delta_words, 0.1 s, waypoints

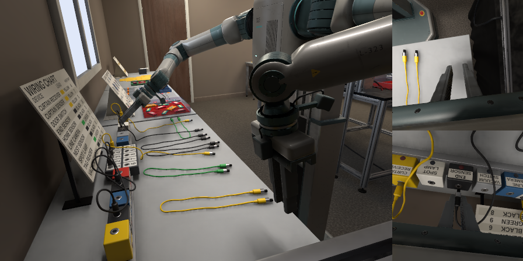R -367 339 1059, -73 65 -20, 26 0 -96, 14. L 164 320 400, 16 99 5, 26 0 -96, 24. Base. Camera 447, -2 36 93, 100 6 0

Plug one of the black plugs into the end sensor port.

R right 1 down 2 away 2 tipaway 0 close 14 L right 0 tipaway 0 B500500500
